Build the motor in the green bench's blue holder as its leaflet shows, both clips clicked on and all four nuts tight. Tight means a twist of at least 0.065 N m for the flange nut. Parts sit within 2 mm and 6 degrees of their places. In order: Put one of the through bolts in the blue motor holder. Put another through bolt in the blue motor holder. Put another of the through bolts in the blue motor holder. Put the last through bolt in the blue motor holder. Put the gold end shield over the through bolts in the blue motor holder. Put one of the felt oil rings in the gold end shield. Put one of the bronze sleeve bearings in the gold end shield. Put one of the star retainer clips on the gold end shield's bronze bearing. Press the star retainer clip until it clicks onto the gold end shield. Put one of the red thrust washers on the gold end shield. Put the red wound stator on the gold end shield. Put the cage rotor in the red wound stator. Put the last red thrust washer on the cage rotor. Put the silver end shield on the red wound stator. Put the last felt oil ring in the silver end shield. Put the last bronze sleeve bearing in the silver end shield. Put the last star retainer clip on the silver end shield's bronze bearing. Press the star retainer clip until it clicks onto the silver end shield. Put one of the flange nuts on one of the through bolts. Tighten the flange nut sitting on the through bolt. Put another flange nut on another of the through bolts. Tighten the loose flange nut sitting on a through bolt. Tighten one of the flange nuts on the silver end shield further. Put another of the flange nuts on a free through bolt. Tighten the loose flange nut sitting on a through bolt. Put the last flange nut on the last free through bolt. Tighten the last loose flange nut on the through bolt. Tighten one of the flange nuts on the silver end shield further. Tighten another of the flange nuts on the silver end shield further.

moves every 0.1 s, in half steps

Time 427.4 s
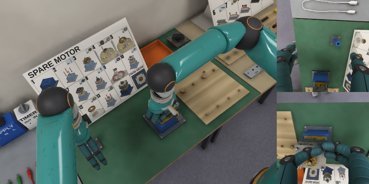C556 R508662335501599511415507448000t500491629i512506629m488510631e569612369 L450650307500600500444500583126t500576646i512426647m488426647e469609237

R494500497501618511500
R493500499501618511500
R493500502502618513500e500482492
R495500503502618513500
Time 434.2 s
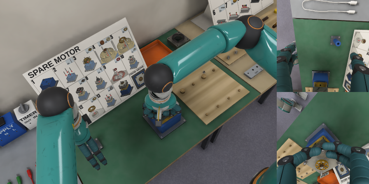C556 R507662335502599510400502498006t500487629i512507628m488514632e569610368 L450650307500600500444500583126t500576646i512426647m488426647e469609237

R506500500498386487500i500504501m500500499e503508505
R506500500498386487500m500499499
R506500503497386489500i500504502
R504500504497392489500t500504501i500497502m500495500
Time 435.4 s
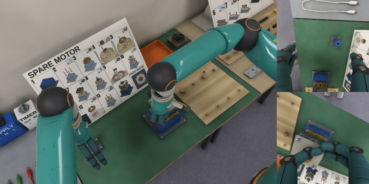C556 R509662336502599510452510413000t500491629i512504628m488510631e569615370 L450650307500600500444500583126t500576646i512426647m488426647e469609237

R499500499502548504500i500499500e501486496
R496500496502590510500
R493500496502610513500m500494497
R494500497502614513500e498486493
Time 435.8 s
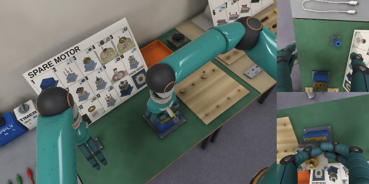C556 R508662335502599510408506460000t500491629i512503628m488510631e569612369 L450650307500600500444500583126t500576646i512426647m488426647e469609237

R494500500501614511500
R494500500502616513500
R493500502502616513500e501482493
R495500503502614513500
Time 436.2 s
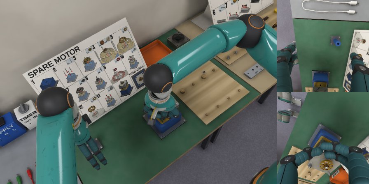C556 R507662335502599510410497544000t500491629i512503628m488510631e569609368 L450650307500600500444500583126t500576646i512426647m488426647e469609237

R496500504502614513500
R496500504502600510500t500503498m500495497
R499500501499520501500t500501499m500498499
R501500499498434493500t500499500i500501500m500501500e500506503
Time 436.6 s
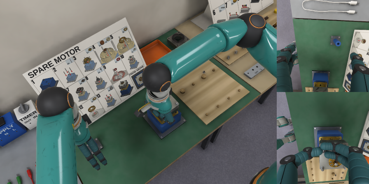C556 R506662335502600510433494574000t500491629i512503628m488510631e569608367 L450650307500600500444500583126t500576646i512426647m488426647e469609237

R504502498499394489500t500498500i500502500m500503500
R505502497499386489500t500496500i500504500m500504500
R505500497498384487500m500502500e499512504
R506500500498384487500m500501500
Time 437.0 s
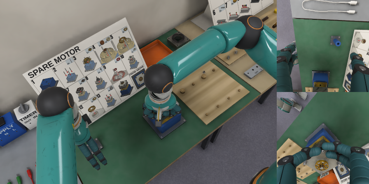C556 R507662335502599511400502498005t500487629i512507628m488513631e569611368 L450650308500600500444500583126t500576646i512426647m488426647e469609237

R507500501498386487500i500504501
R507500501498386487500i500505502m500499500e505508507
R506498503498384487500
R504500504497392489500m500499499
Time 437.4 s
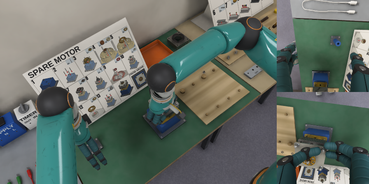C556 R509662335502599510437509423007t500487629i512511630m488512631e569613370 L450650307500600500444500583126t500576646i512426647m488426647e469609237

R503502503498434493500
R500500500500476497500
hold
R500500500
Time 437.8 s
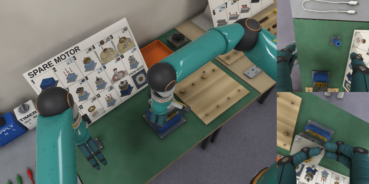C556 R509662336502599510453510412008t500487629i512511630m488512630e569615370 L450650307500600500444500583126t500576646i512426647m488426647e469609237

hold
R500500500500498500500
R500498500500496500500t500504500i500496500m500496500
Rt500505500m500495500
Ri500496500
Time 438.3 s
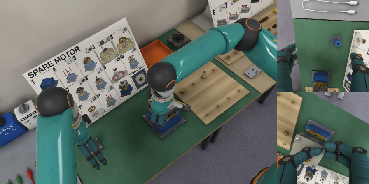C556 R509662336502599510455510411002t500490629i512509630m488509631e569615370 L450650307500600500444500583126t500576646i512426647m488426647e469609237

Rt500501500i500496500m500498500
R500502500500508500500t500500499i500501500m500499499
R499502499502548504500t500502498i500500499m500497498e498492496
R496502496502590510500t500504497i500499498m500496497
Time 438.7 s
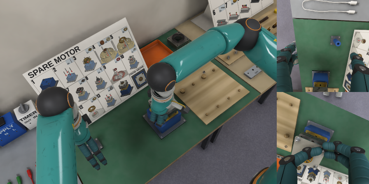C556 R509662336502599510442510419001t500490629i512507630m488509631e569614370 L450650307500600500444500583126t500576646i512426647m488426647e469609237

R494500497502612513500t500505497i500497498m500495497e497484492
R494500497502616513500
R494500497502616513500
R494500500502616513500i500499500m500494497e498486493
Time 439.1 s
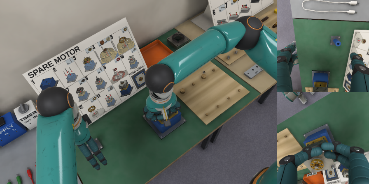C556 R507662335502599511401503490000t500490629i512505628m488510631e569611369 L450650307500600500444500583126t500576646i512426647m488426647e469609237

R493500502502616513500t500504498
R495500503502616513500e501482493
R496500504502616513500
R496500504501602511500t500503498m500495497
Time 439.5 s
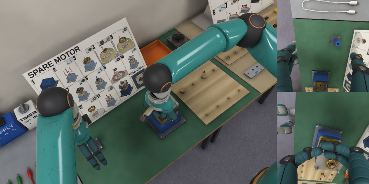C556 R506662335502599511428494569000t500491629i512504628m488510631e569608367 L450651307500600500444500583126t500576646i512426647m488426647e469609237

R499500501500522503500t500501499m500498499
R501500499498434493500t500499500i500501500m500501500e499506501
R504500496498392487500t500498500i500503500m500503500
R505500497498386487500t500497500i500504500m500504500
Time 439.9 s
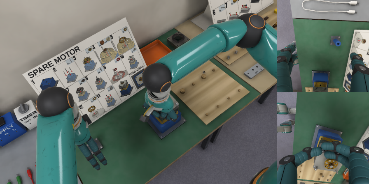C556 R506662335502599510413497550001t500490629i512505628m488511631e569609368 L450651307500600500444500583126t500576646i512426647m488426647e469609237

R507502498497386489500i500503500m500502500e502510507
R507500501498384487500t500498500m500501500
R507500501498384487500i500503501
R506502500498386487500i500503502
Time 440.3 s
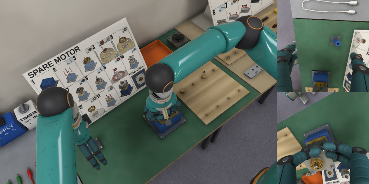C556 R508662335502599510406506466006t500487629i512509628m488513631e569612369 L450650307500600500444500583126t500576646i512426647m488426647e469609237

R504498504497386489500i500503502m500499500e505508507
R504500504498392490500t500504501i500498502m500495500
R501498501500432494500t500505501i500496501m500494500
R500500500500476497500i500495500m500494499
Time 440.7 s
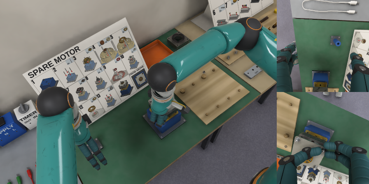C556 R509662336501599510451510413002t500490630i512509631m488510632e569614370 L450650308500600500444500583126t500576646i512426647m488426647e469609237

Rt500502500i500495500m500497499
Rt500501498i500499499m500497498
Rt500503496i500499498m500496497
R500500500500508500500t500505496i500499498m500495497
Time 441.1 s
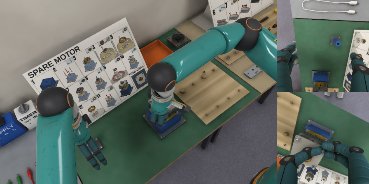C556 R509662336502599510453510412000t500490630i512505630m488509631e569614370 L450650307500600500444500583126t500576646i512426647m488426647e469609237

R499500499502548504500
R497500497502590510500i500498499m500494497
R496500496502610513500e498484493
R494500497502614513500t500505497
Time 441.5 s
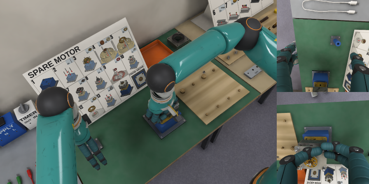C556 R508662335502599510413507451000t500490629i512504628m488509631e569612369 L450650307500600500444500583126t500576646i512426647m488426647e469609237

R493500499502614513500
R493500499501616511500e498488493
R493500502502616513500
R495500503502614513500e501482493
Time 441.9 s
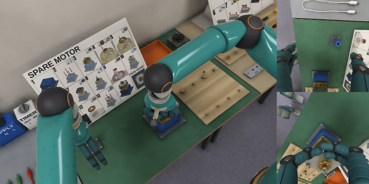C556 R507662335502599510406498534000t500491629i512503628m488510632e569610368 L450650307500600500444500583126t500576646i512426647m488426647e469609237

R496500504502614513500
R496500504502600510500t500504498m500494497
R499500501500520503500t500501499m500498499
R501500499498434493500t500499500i500501500m500501500e500506503
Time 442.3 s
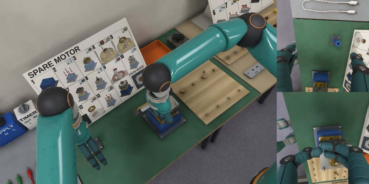C556 R506662335502599510439493579000t500491629i512503628m488510632e569608367 L450650307500600500444500583126t500576646i512426647m488426647e469609237

R505500497498394487500t500498500i500502500m500502500
R505500497498386487500t500496500i500504500m500504500
R505502497497384489500i500504500e502512507
R506500500498384487500
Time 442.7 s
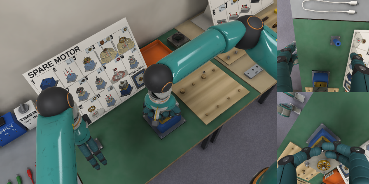C556 R507662335502599510400501509005t500487629i512506628m488513632e569611368 L450650307500600500444500583126t500576646i512426647m488426647e469609237

R507500501498386487500i500504501
R506500503498386487500i500504502m500500499
R504500504497384489500i500504502m500499499e503506505
R503500503498392490500
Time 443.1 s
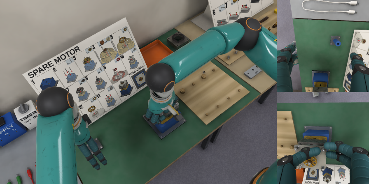C556 R508662336502599510429509430008t500487629i512511630m488513631e569613370 L450650308500600500444500583126t500576646i512426647m488426647e469609237

R501498501500434494500
R501500501500476497500
R500500500
hold
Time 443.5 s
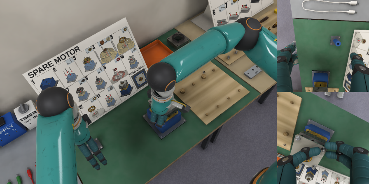C556 R509662336502599510453510412008t500487629i512512630m488513631e569614370 L450650307500600500444500583126t500576646i512426647m488426647e469609237

Rt500501500m500499499
R500500500500496500500
R500500500501492499500t500504500i500496500m500495499
R500500500501494499500t500505500i500495500m500495500
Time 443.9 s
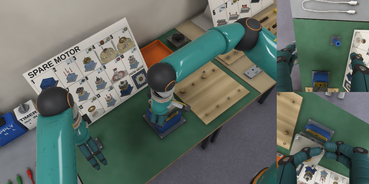C556 R509662336502599511456511411004t500489629i512510630m488510630e569614370 L450650307500600500444500583126t500576646i512426647m488426647e469609237

hold
Rt500499500i500495500m500500501
Rt500501499i500499500m500498499
Rt500505496i500498498m500495497
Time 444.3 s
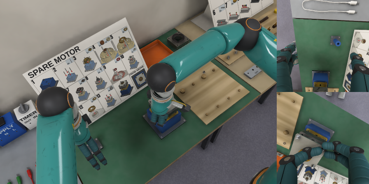C556 R509662336502599511457511411001t500490629i512506630m488509631e569614370 L450650307500600500444500583126t500576646i512426647m488426647e469609237

Rt500509494i500495496m500492495
Rt500510494i500494496m500491495
R500500500499504501500
R500500500499532504500i500498499
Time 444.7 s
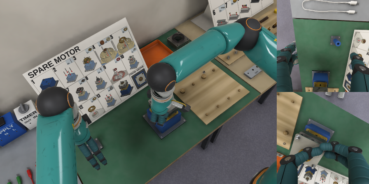C556 R509662336502599510453510412000t500491629i512501627m488510631e569614370 L450650308500600500444500583126t500576646i512426647m488426647e469609237

R500502497500564506500m500489494
R497502497502578507500
R496502496503582508500e498486493
R496500499502582510500
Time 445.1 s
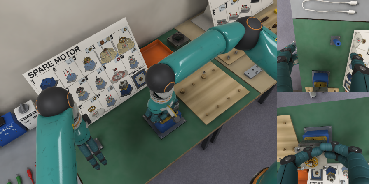C556 R508662335502599511412507453000t500491629i512501627m488510632e569612369 L450650307500600500444500583126t500576646i512426647m488426647e469609237

R496500499500580508500
R496500499500580508500
R496500499500582508500
R496500502500582508500e500486494
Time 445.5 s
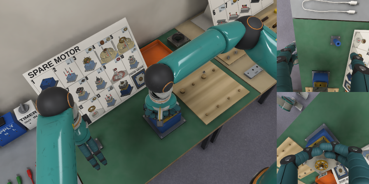C556 R507662335502599510401501512000t500491629i512501627m488510632e569611369 L450650307500600500444500583126t500576646i512426647m488426647e469609237

R495500503503582508500
R495500503503582508500
R496500504500576508500t500507496m500491495
R497500503500546506500t500502499m500497499
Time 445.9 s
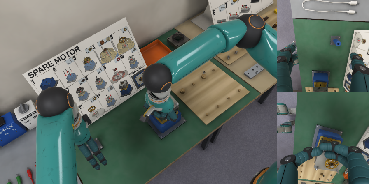C556 R506662335502599510423495563000t500491629i512501627m488510632e569609368 L450650307500600500444500583126t500576646i512426647m488426647e469609237

Rt500499500i500501500m500501500
R499500501500502500500t500498500i500502500m500502500
Rt500496500i500504500m500504500
Rm500502500
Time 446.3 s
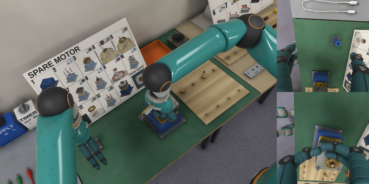C556 R506662335502599510424495565002t500489629i512504627m488513632e569609368 L450650308500600500444500583126t500576646i512426647m488426647e469609237

Rt500498500i500503501
Ri500505502m500499499
Ri500505503
Ri500505502
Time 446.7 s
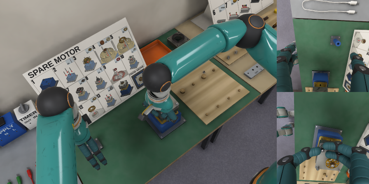C556 R506662335502599510424495565006t500487629i512509629m488512631e569609368 L450650307500600500444500583126t500576646i512426647m488426647e469609237

hold
Ri500502501
hold
R500500500500494500500
R503500500500462497500e501500501
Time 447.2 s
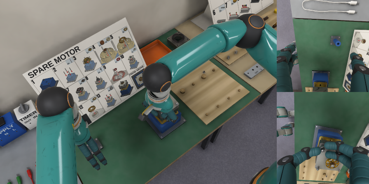C556 R506662335502599510423495564007t500487629i512511630m488512631e569609368 L450650307500600500444500583126t500576646i512426647m488426647e469609237

R504500498500426492500
R504500498498408490500
R504502498498406490500e502506504
R504502498498406490500
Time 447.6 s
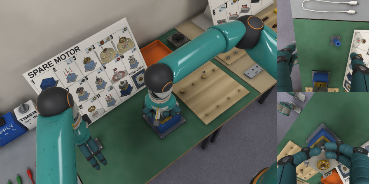C556 R507662335502599510400501507007t500487629i512511630m488512631e569610369 L450650307500600500444500583126t500576646i512426647m488426647e469609237

R504500498498412490500t500504500i500496500m500495499
R503500500500444494500t500505500i500495500m500494499
R500500500t500505500
R501500499500496500500t500499500i500495500m500499500
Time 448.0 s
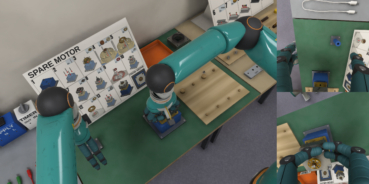C556 R508662335501599511406505465001t500490630i512507630m488509631e569612369 L450650307500600500444500583126t500576646i512426647m488426647e469609237

Rt500503498i500499499m500497498
Rt500506495i500497497m500494496
R499500501500506500500t500509493i500496496m500492495
R497500500500530503500t500509494
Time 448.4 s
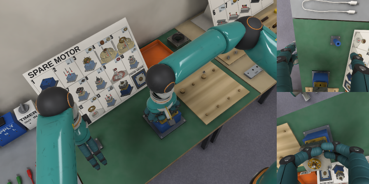C556 R508662335502599510406505466000t500490629i512504628m488509631e569612369 L450650307500600500444500583126t500576646i512426647m488426647e469609237

R496500499500556506500t500509494i500496499m500490495
R496500499502568507500e500488494
R496500502502568507500t500510494
R496500502502568507500
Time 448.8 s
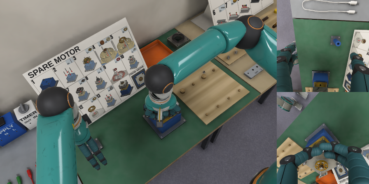C556 R507662335502599511401501511000t500491629i512501627m488510631e569610368 L450650307500600500444500583126t500576646i512426647m488426647e469609237

R496500502502566507500t500507496m500492496
R497500503500542506500t500502499i500499500m500497499
Rt500499500i500501500m500501500
Rt500497500i500502500m500502500
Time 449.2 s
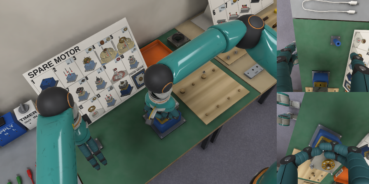C556 R507662335501599511409497542000t500490630i512501628m488510632e569610368 L450650307500600500444500583126t500576646i512426647m488426647e469609237

Rt500496500i500504500m500504500
Rt500497500i500507501m500502500
Ri500507501m500501499
Ri500506502m500499499
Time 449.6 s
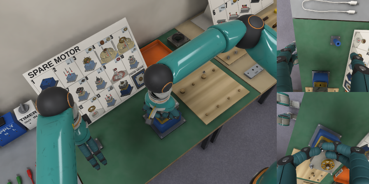C556 R507662335501599511409497541005t500487630i512507628m488512631e569610368 L450650307500600500444500583126t500576646i512426647m488426647e469609237

Ri500504502
hold
hold
R501500499500460494500t500501500e500500500
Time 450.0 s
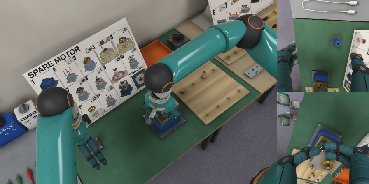C556 R507662335502599511408497538007t500487630i512511630m488512631e569610368 L450650307500600500444500583126t500576646i512426647m488426647e469609237

R504500498498420490500
R504500498498406490500
R504502501498404490500
R504500501498402490500e500506503
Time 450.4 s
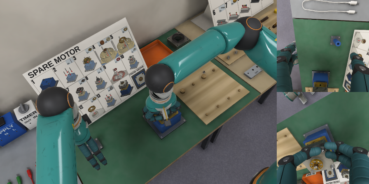C556 R508662335502599510405505469006t500488630i512511630m488512631e569612369 L450651308500600500444500583126t500576646i512426647m488426647e469609237

R506500500498410490500t500504500i500496501m500495500
R504500498498444493500t500505500
R501500499500480497500t500505500i500495500m500495500
Rt500501499i500499499m500498499
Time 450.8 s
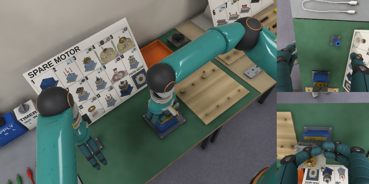C556 R508662335502599510421508439001t500490631i512507631m488509632e569613369 L450650308500600500444500583126t500576646i512426647m488426647e469609237

Rt500505496i500497498m500495497
Rt500508493i500495496m500493495
R499500499500504500500t500509492m500492494
R499500499500528503500t500510493i500495498m500490495
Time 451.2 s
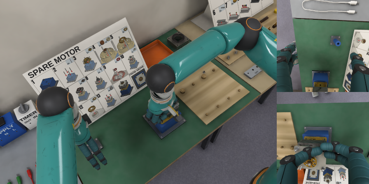C556 R508662335502599510419508442000t500491630i512502627m488510631e569613369 L450650308500600500444500583126t500576646i512426647m488426647e469609237

R496500499502554507500i500497499m500490495
R496500499502568507500
R496500499502570507500t500510493e498486493
R494500500502570507500
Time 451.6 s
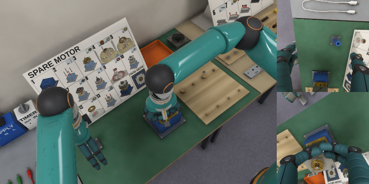C556 R508662335502599511401504488000t500491630i512501627m488510632e569612369 L450650307500600500444500583126t500576646i512426647m488426647e469609237

R494500500502564507500t500508495m500492496
R497500500500540506500t500503499i500499500m500497499
R497500500500516503500t500499500i500501500m500501500
Rt500498500i500502500m500502500
